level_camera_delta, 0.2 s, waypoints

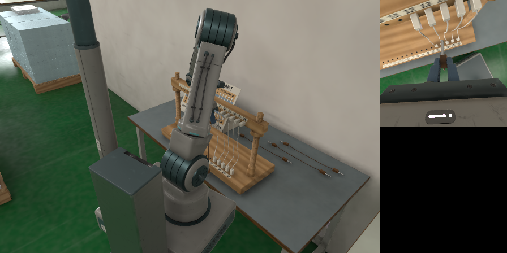R 94 637 1018, 30 94 15, 46 0 -89, 13. Base. Camera 977, 0 55 83, 100 0 0

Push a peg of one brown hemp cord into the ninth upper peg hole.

R450502575500482500487 B500500500
